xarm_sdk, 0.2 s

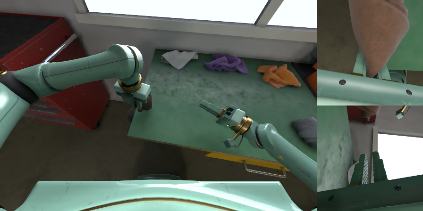R 412 -174 909, 60 80 -1, -25 20 95, 12. L 422 87 888, 2 0 -100, -34 -94 -1, 12. Base. Head 0 57. Camera 169 0 1281, 54 0 -84, 0 -100 0
right.set_servo_cartesian([411.9, -174.1, 909.2, 90.4, 18.6, 143.3])
right.set_gripper_position(91)
left.set_servo_cartesian([422.4, 86.7, 887.6, -179.5, -0.9, -19.9])
left.set_gripper_position(96)
base.move(0.0, 0.0, 0.0)
head.move(0.1, 57.2)

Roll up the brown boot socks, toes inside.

right.set_servo_cartesian([411.9, -174.2, 909.0, 90.4, 18.6, 143.3])
left.set_servo_cartesian([417.2, 96.6, 880.1, -184.4, -0.2, -13.4])
left.set_gripper_position(60)
base.move(0.0, 0.2, 0.0)
head.move(0.2, 57.1)
